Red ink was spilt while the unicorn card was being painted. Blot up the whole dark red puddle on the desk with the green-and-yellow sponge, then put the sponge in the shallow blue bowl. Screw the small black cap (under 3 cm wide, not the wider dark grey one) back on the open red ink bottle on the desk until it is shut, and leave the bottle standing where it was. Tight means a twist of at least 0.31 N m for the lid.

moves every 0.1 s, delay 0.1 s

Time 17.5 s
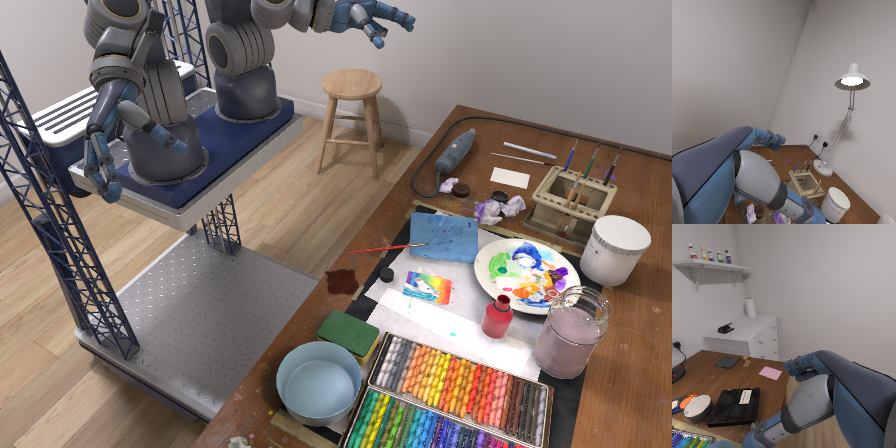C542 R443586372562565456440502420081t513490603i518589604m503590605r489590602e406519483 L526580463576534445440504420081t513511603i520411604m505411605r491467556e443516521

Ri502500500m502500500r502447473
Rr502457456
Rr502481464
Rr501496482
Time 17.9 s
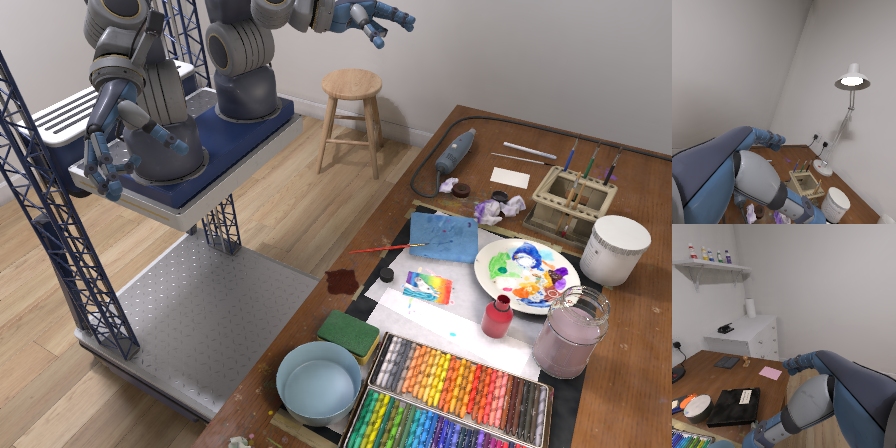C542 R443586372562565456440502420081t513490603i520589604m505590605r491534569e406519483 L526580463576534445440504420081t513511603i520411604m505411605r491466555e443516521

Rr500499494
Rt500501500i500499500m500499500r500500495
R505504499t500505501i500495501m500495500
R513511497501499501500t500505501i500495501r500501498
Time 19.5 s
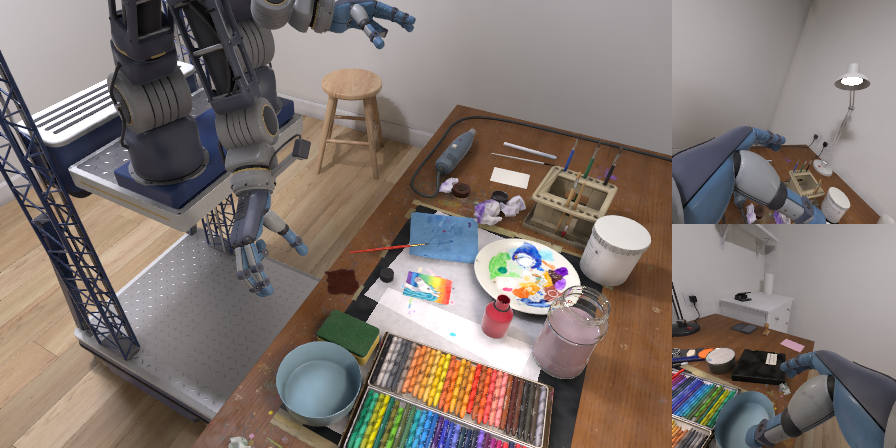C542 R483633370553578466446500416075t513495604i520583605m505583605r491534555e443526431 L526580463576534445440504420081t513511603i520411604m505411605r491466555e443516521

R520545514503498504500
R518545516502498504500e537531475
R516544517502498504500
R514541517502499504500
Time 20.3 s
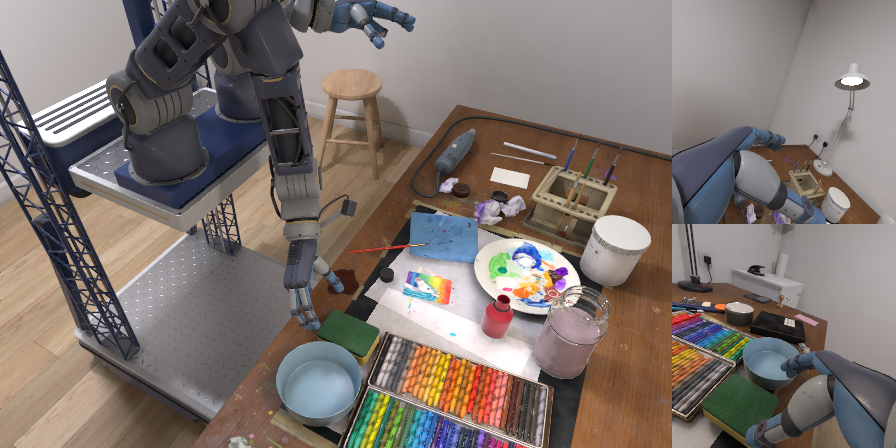C542 R495666382546585473450500414075t513495604i520583605m505583605r491534555e469549417 L526580463576534445440504420081t513511603i520411604m505411605r491466555e443516521

hold
hold
hold
hold
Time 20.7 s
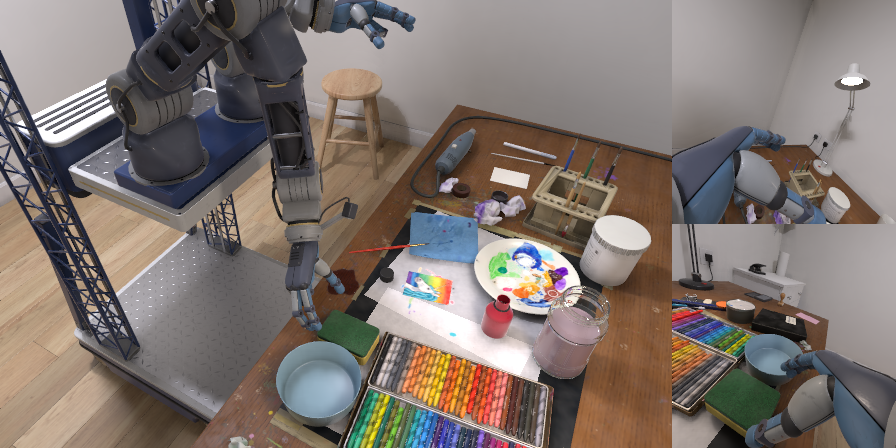C542 R495666382546585473450500414075t513495604i520583605m505583605r491534555e469549417 L526580463576534445440504420081t513511603i520411604m505411605r491466555e443516521

hold
R499498500
hold
hold
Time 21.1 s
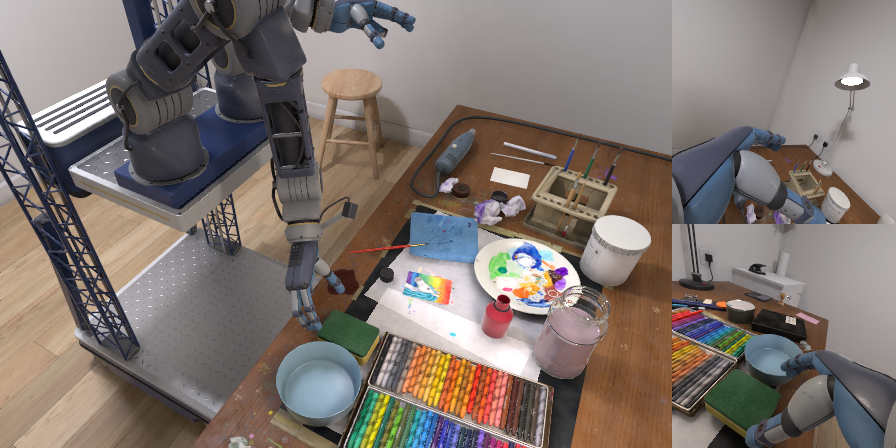C542 R495666382546585473450500414075t513495604i520583605m505583605r491534555e469549417 L526580463576534445440504420081t513511603i520411604m505411605r491466555e443516521

R499501501
R498509503
R497518504
R501525501
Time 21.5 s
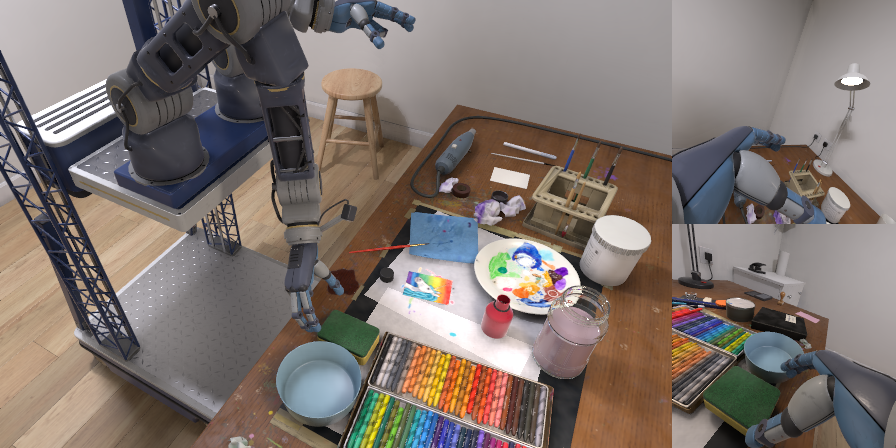C542 R494670383546585473450500414075t513495604i520583605m505583605r491534555e471552416 L526580463576534445440504420081t513511603i520411604m505411605r491466555e443516521

R507526497
R512519494
R512511493
R507505496
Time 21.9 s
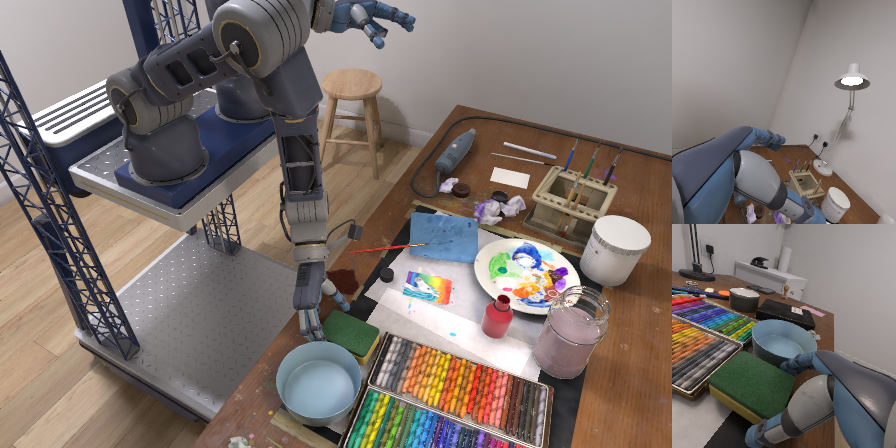C542 R498678381546585473450500413075t513495604i520583605m505583605r491534555e475560413 L526580463576534445440504420081t513511603i520411604m505411605r491466555e443516521

R502501499
R500499500501500500500
hold
hold
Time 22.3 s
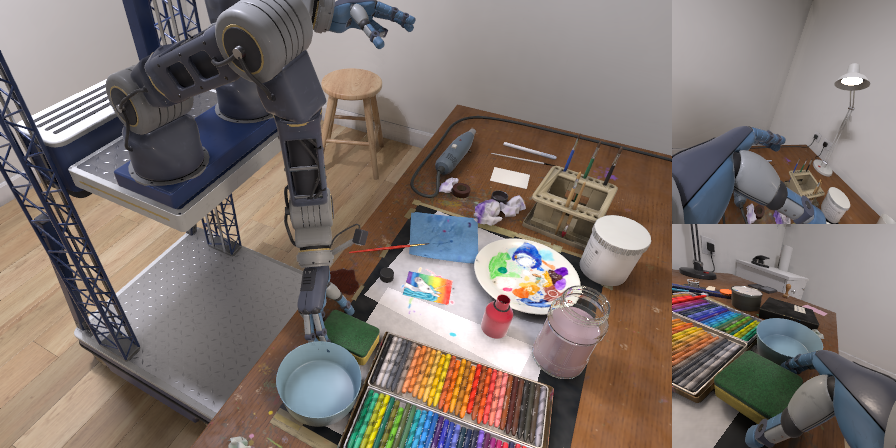C542 R499679380546585474450501414075t513495604i520583605m505583605r491534555e476561413 L526580463576534445440504420081t513511603i520411604m505411605r491466555e443516521

Rt500507500i500494500m500494500
Rt500513500i500488500m500488500
Rt500512500i500489500m500488500
Rt500502500i500501500m500499500
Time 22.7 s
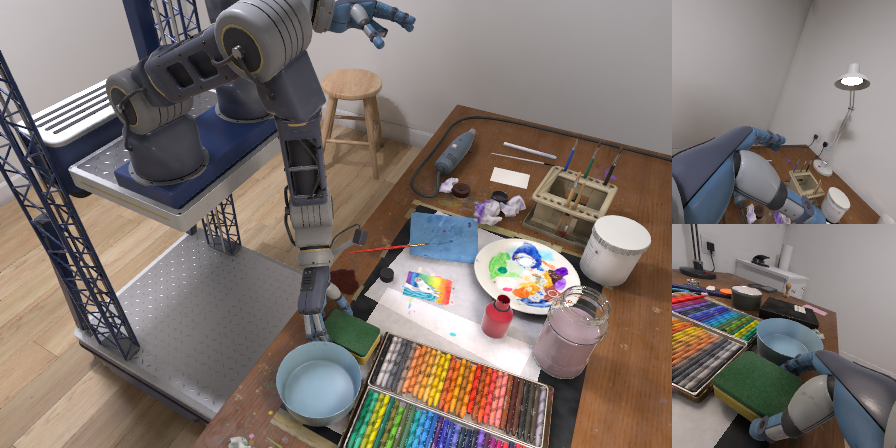C542 R499679380546585474450501414059t513503604i520575605m505576605r491534555e476561413 L526580463576534445440504420081t513511603i520411604m505411605r491466555e443516521

R499497501t500506500i500498500m500498500r500500499
R500488504m500497500r500500498
R501478510r500500497
R500476524e495479517
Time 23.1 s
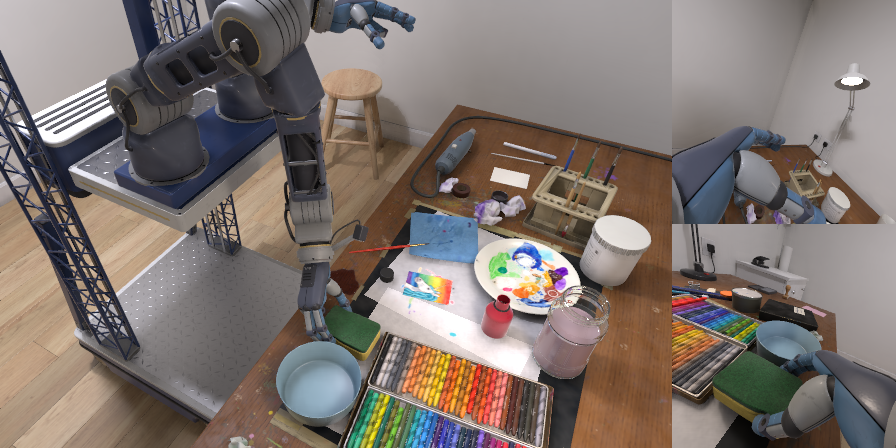C542 R500676381546585474450501414055t513506604i520574605m505574606r491534554e475559414 L526580463576534445440504420081t513511603i520411604m505411605r491466555e443516521

R499480538499500500500i500498500r500501498e500483521
R496489548t500505500
R495496553i500498500r500501499
R495501553m500497499
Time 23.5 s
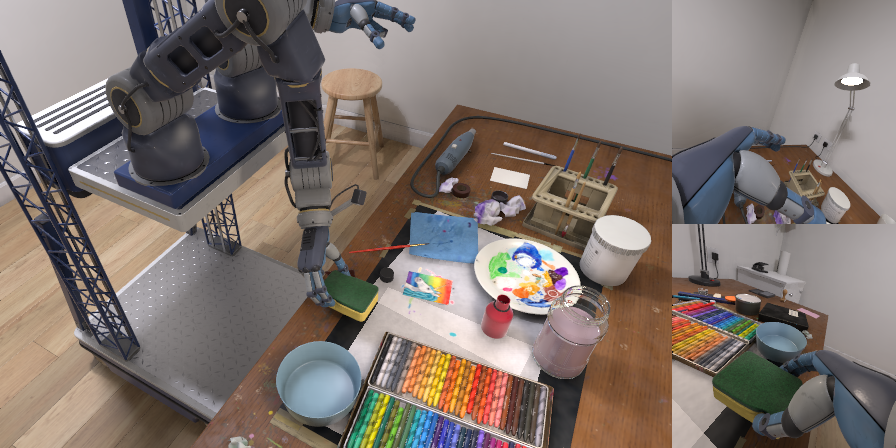C542 R499669401546585473450500414054t513507604i520573605m505574606r491535552e477552425 L526580463576534445441504420081t513511603i520411604m505411605r491466555e443516521

R497504549
R499509539i500497500
R502511528
R502508515500501501500
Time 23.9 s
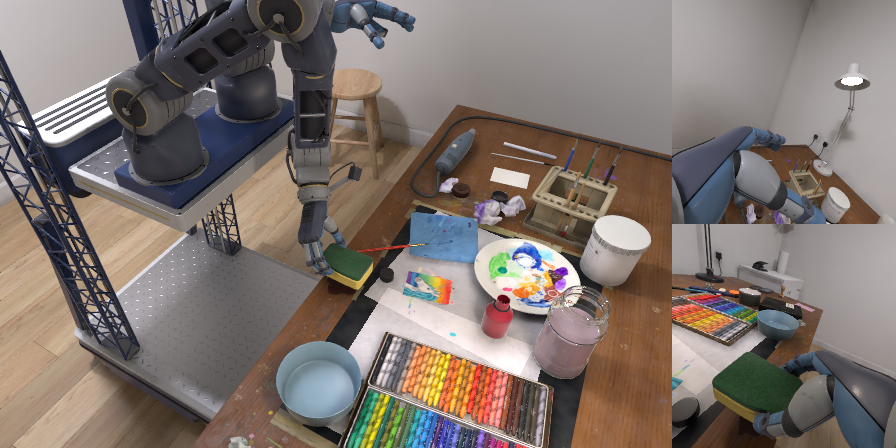C542 R499672417546585473450500414053t513507604i520572605m505573605r491535551e483555433 L526580463576534445440504420081t513511603i520411604m505411605r491466555e443516521

Rm500497500
R499500501500500500500
Rt500505500
hold
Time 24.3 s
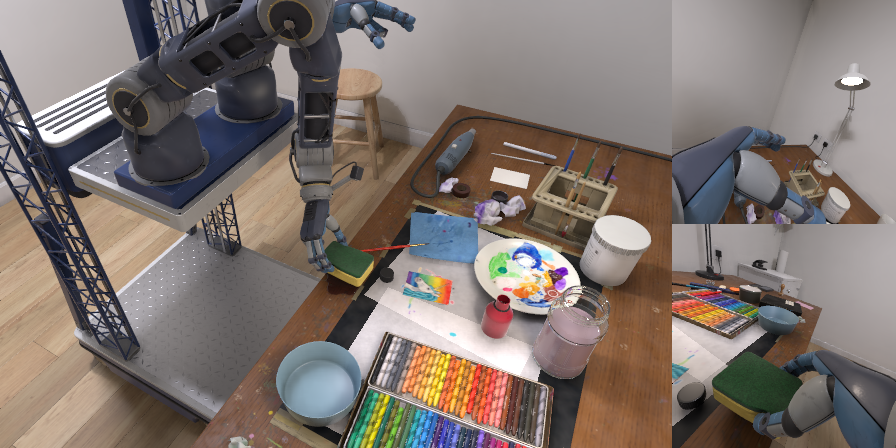C542 R499674419545585473449499414052t513507604i520572605m505572605r491535551e486558435 L526580463576534445441504420081t513511603i520411604m505411605r491466555e443516521

R500500500
R500506500
R500513499
R499514499501499499500
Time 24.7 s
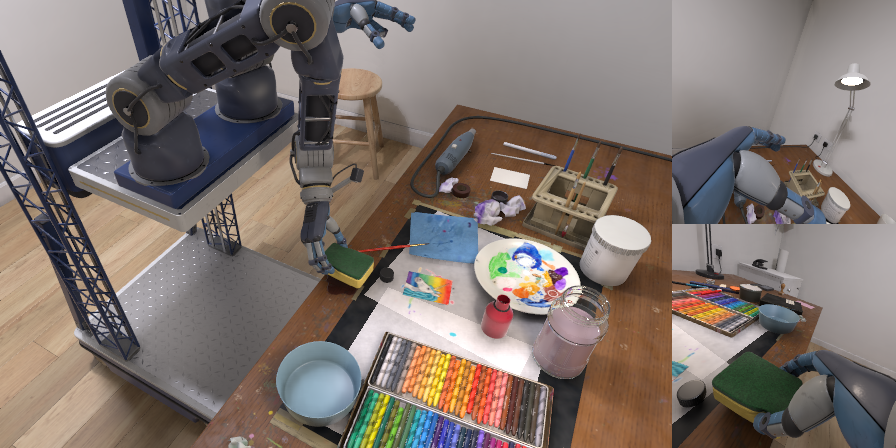C542 R499677419545585473449499414052t513508604i520572605m505572605r491535551e488561435 L526580463576534445440504420081t513511603i520411604m505411605r491466555e443516521

R499511500
R499506501
hold
hold
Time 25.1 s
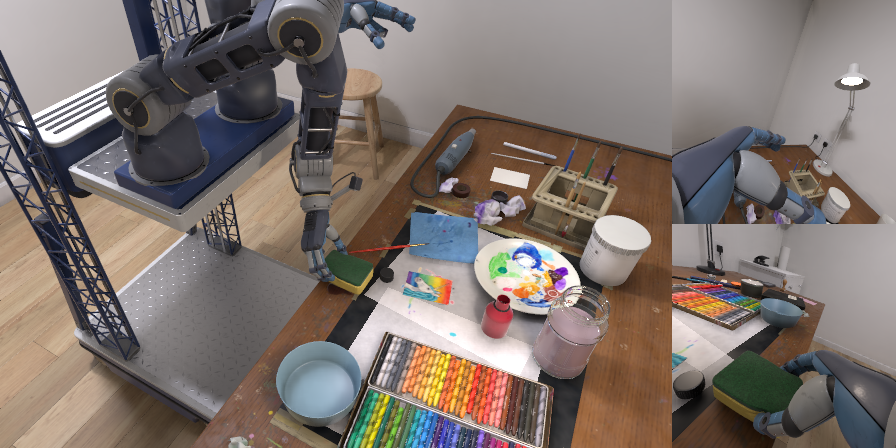C542 R499680419546585474450500414052t513508604i520572605m505572605r491535551e489564434 L526580463576534445440504420081t513511603i520411604m505411605r491466555e443516521

R499500500
R497500496e499502494
R495500493e498501492
R494499491e497500492
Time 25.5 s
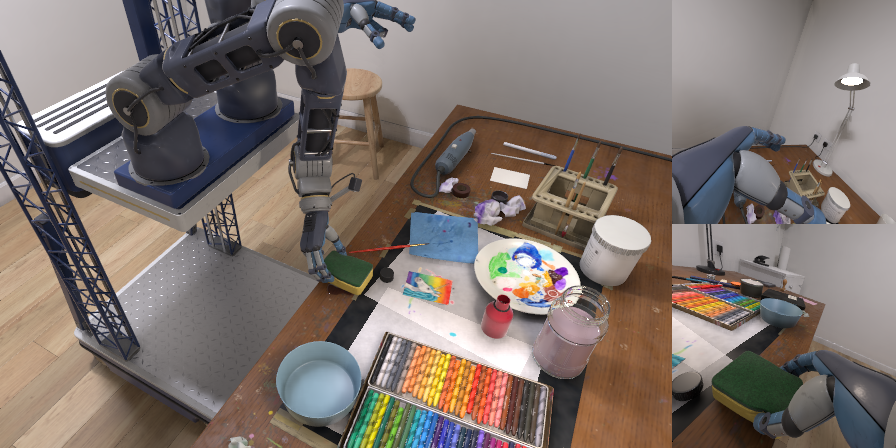C542 R499680418546585474450501413052t513508604i520572605m505572605r491535551e489564433 L526580463576534445440504420081t513511603i520411604m505411605r491466555e443516521

R494499490i500498500
R494499490
R494500491
R494500491
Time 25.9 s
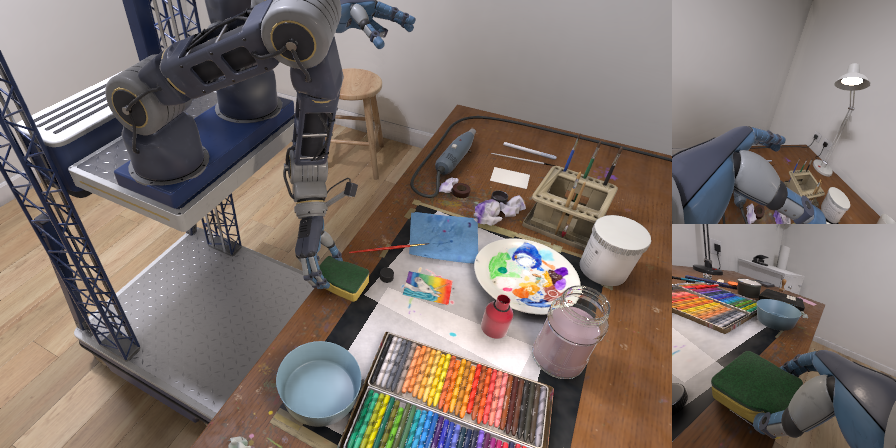C542 R496680414546585474450501413051t513508604i520572605m505572605r491535551e488564430 L526580463576534445440504420081t513511603i520411604m505411605r491466555e443516521

R494499492
R496499495
hold
hold
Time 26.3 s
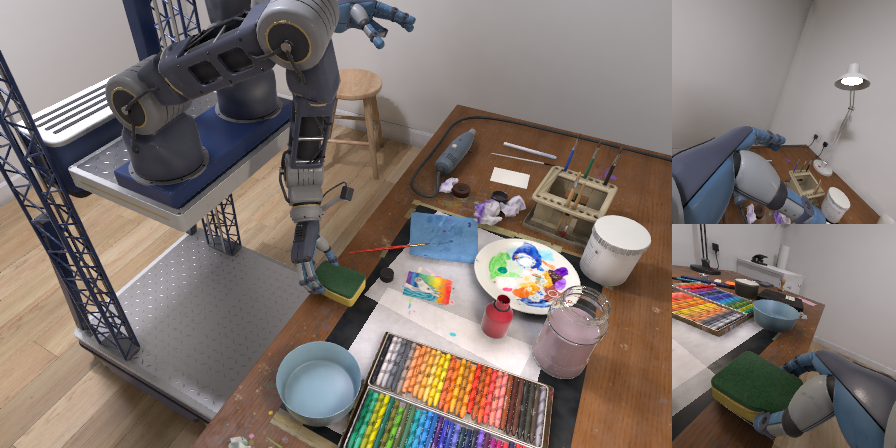C542 R495680411546585474450501413051t513508604i520571605m505572605r491535551e487564428 L526580463576534445440504420081t513511603i520411604m505411605r491466555e443516521

R499498499
R498489497500500501500
R498480495
R498473488501500502500
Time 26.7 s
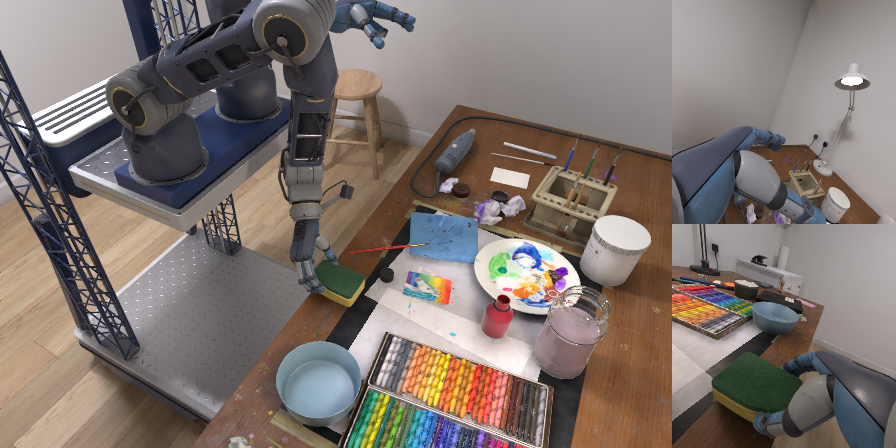C542 R494677410545585474450500413051t513508604i520571605m505572605r491535551e486562428 L526580463576534445440504420081t513511603i520411604m505411605r491466555e443516521

R499470479502500503500
R501475467502500504500
R504483459502500504500
R504489454502500503500e478489482
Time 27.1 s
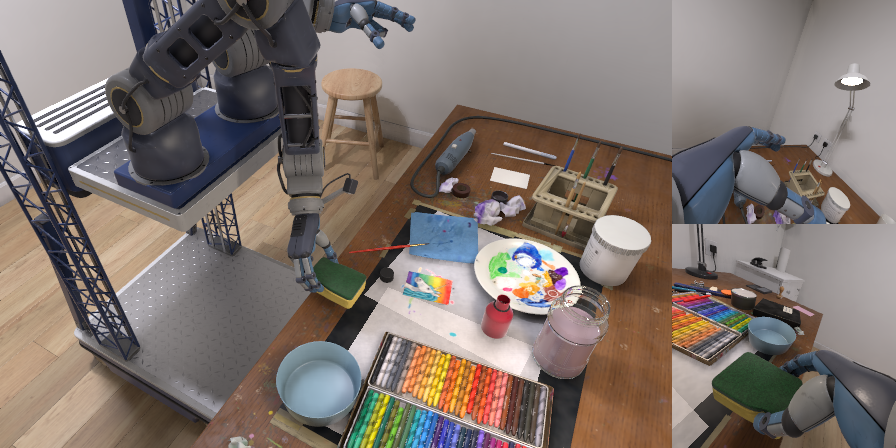C542 R494667399541588476450500413051t513508604i520571605m505572605r491535551e475549427 L526580463576534445440504420081t513511603i520411604m505411605r491466555e443516521

R504491453502500503500e481494482
R504492456501500503500e486497485
R504492460501500502500
R503494467501500502500
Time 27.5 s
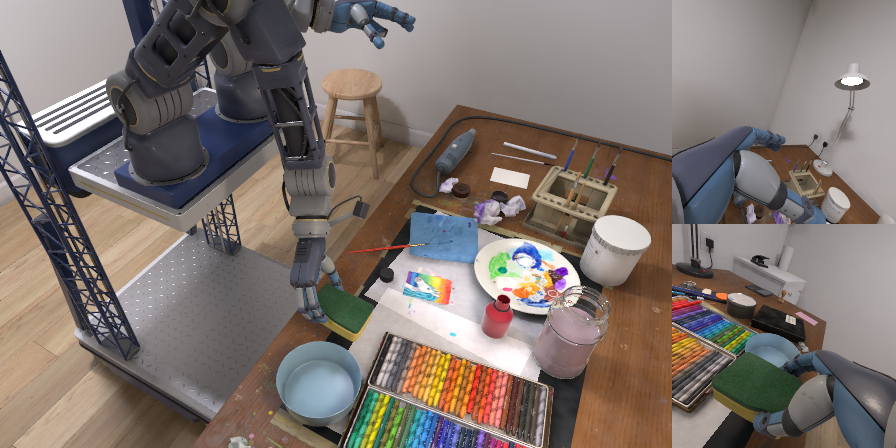C542 R496663380537590478450500414051t513508604i520571605m505572605r491535551e467545420 L526580463576534445440504420081t513511603i520411604m505411605r491466555e443516521

R502495475501500502500
R501497487
R500498496
hold
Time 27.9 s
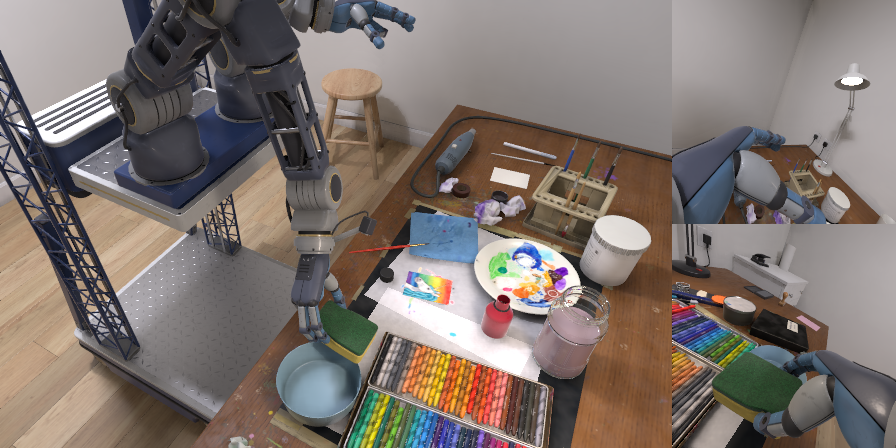C542 R497662371535591480450500414051t513508604i520571605m505572605r491535551e464545417 L526580463576534445440504420081t513511603i520411604m505411605r491466555e443516521

hold
R495500493
R490501484
R485502477
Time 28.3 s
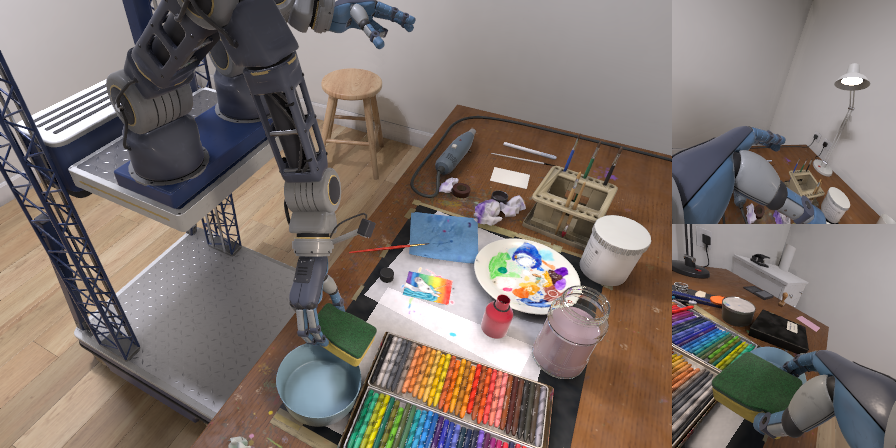C542 R495662368535591480450500414051t513508604i520571605m505572605r491535551e464545416 L526580463576534445440504420081t513511603i520411604m505411605r491466555e443516521

R484503474
R484510475
R487518480
R492524488
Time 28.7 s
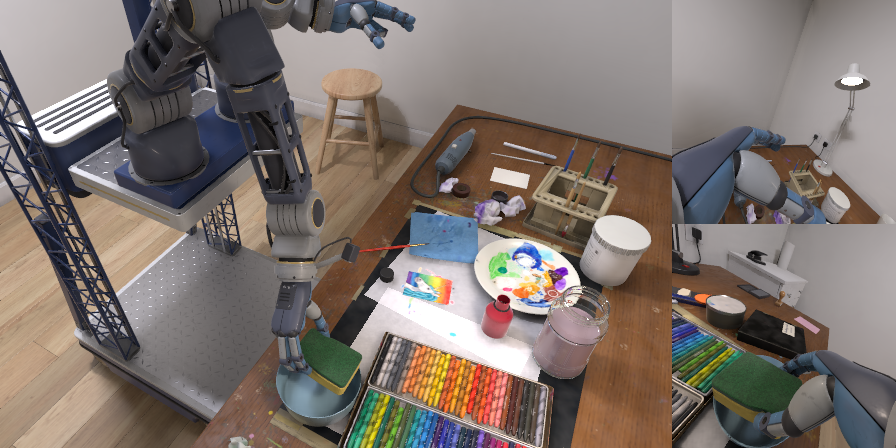C542 R489666358535591480450500414051t513508604i520571605m505572605r491535551e461548410 L526580463576534445440504420081t513511603i520411604m505411605r491466555e443516521

R497526495
R499522500
R499515501
R499507500
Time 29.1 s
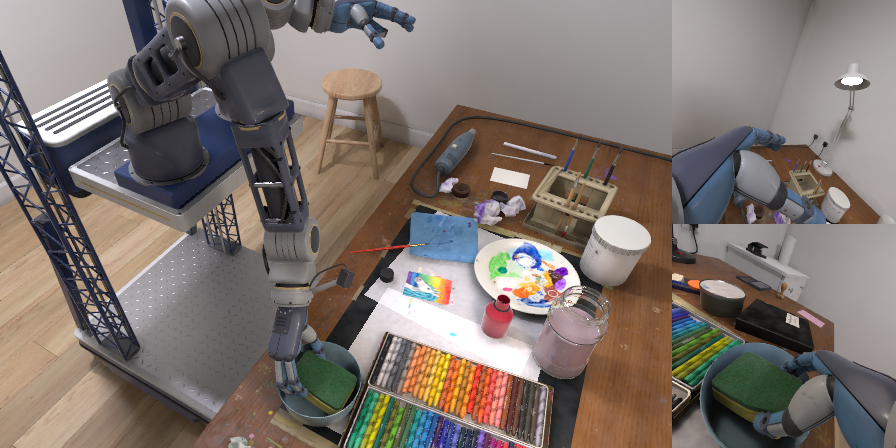C542 R488676356535591480450500414051t513508604i520571605m505572605r491535551e463556403 L526580463576534445440504420081t513511603i520411604m505411605r491466555e443516521

R500502501
R500500501
hold
hold
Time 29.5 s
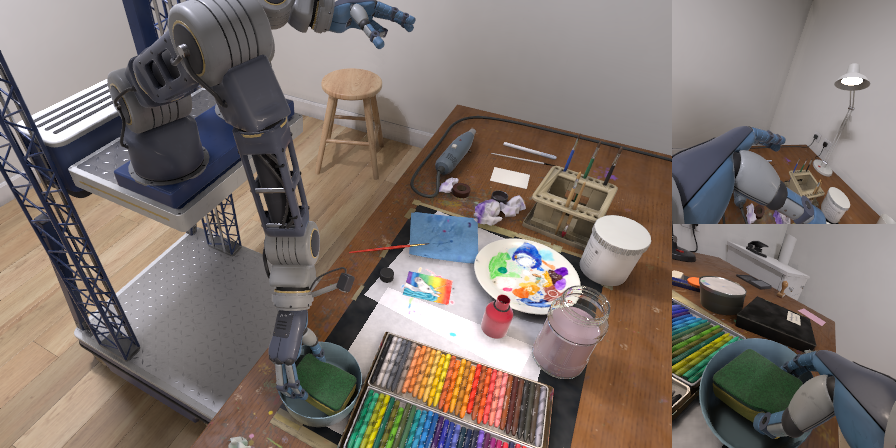C542 R488678356535591480450500414051t513508604i520571605m505572605r491535551e464558402 L526580463576534445440504420081t513511603i520411604m505411605r491466555e443516521

Rt500502500i499500500m500499500r500499501
Rt500497500i500504500m500503500r500499503
Rt500493500i500506500m500506500r500499504
Rt500494500i500505500m500505500
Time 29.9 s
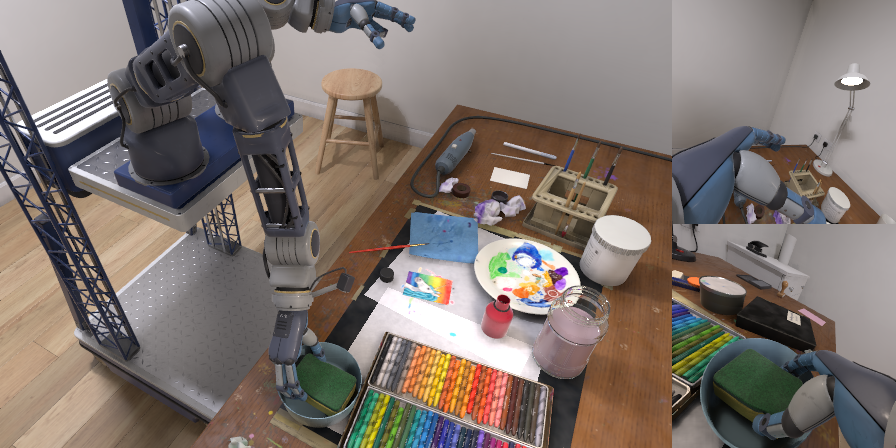C542 R488678356535591480450500414057t513505604i520574605m505574605r491534553e464558402 L526580463576534445440504420081t513511603i520411604m505411605r491466555e443516521

Rt500495500i500504500m500504500
Rt500498500i500501500
Rm500501500
Rt500501500m500499500
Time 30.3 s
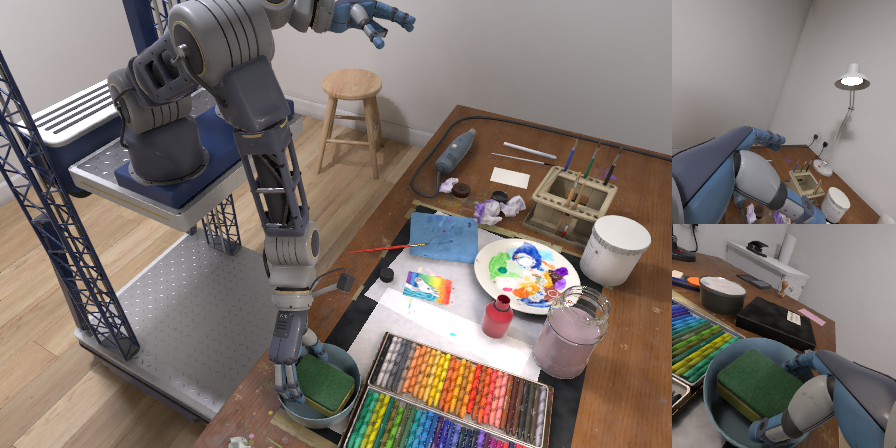C542 R488678356535591480450500414067t512500604i520579605m505579605r491534555e464558402 L526580463576534445440504420081t513511603i520411604m505411605r491466555e443516521

hold
hold
R499490501 L500505495503503501500
R499481501 L502512489506506501500
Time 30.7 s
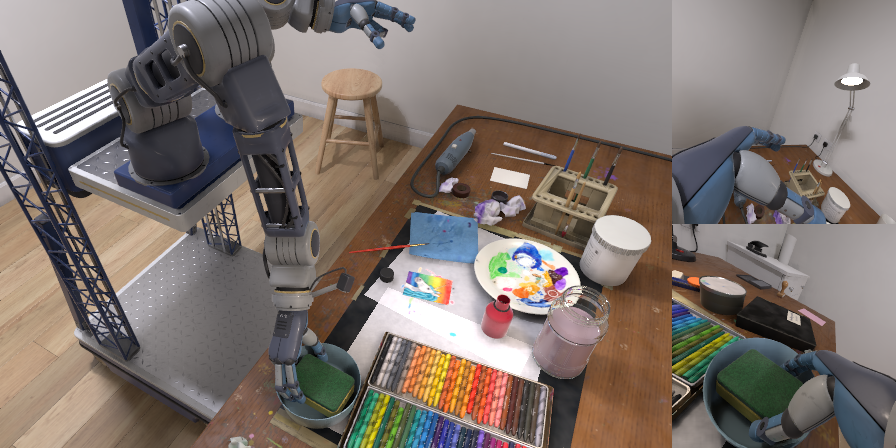C542 R488677356535591480450500414065t512500604i520578605m505578605r491534555e464558402 L526581463576535445440505420081t513511603i520411604m505411605r491466555e443516521

R500473501e491479511 L503517484509509502500
R502469501499500499500e489477513 L504521480511510503500
R508472503499497497500 L504524478512512503500
R515479505500493494500 L504526477513513503500
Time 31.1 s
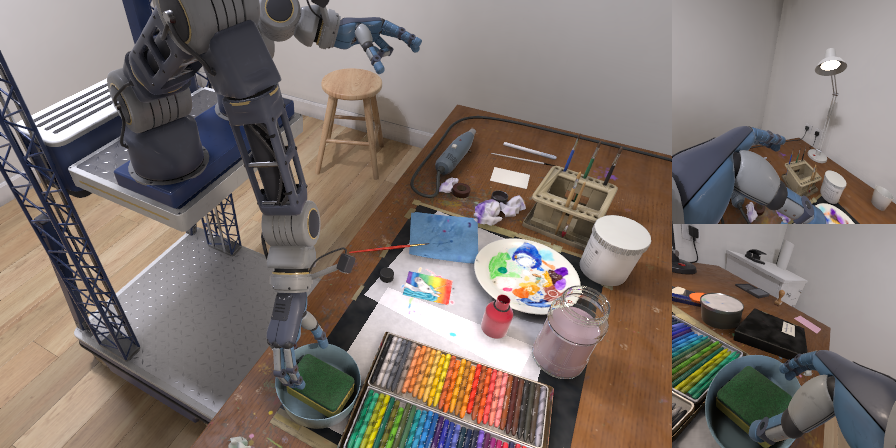C542 R490665357537590480451500413065t512500604i520578605m505578605r491534555e460548408 L528591453565547441428515432081t513511603i520411604m505411605r491466555e451516513

R520486506500491492500 L504526478513513503500
R523492507500490490500 L504527478513513504500
R525495508500489490500 L503528478513513504500
R525496509499489490500 L502528479513513503500
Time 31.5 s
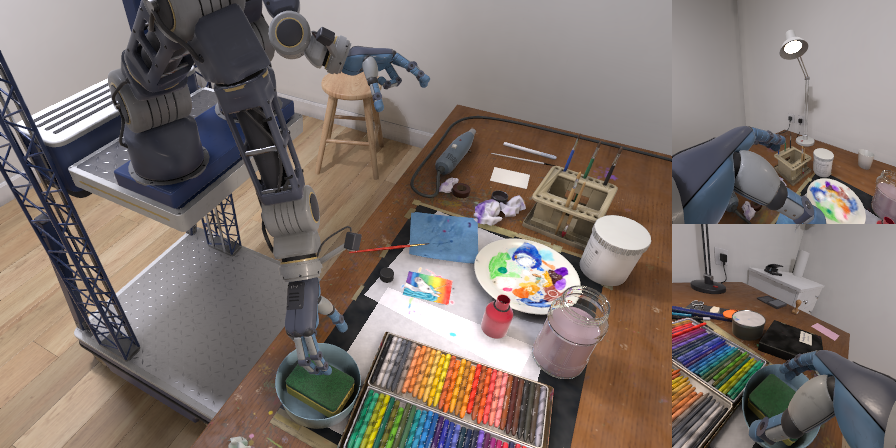C542 R500661359551585486465506407065t512500604i520578605m505578605r491534555e455546407 L529603443551562440416522451081t513511603i520411604m505411605r491466555e460518503

R526496508499489489500 L502528480513513503500
R526497508500489489500 L501528480513513504500
R525498508500489490500 L501528481513513504500
R525499508499489490500 L501529482513513503500
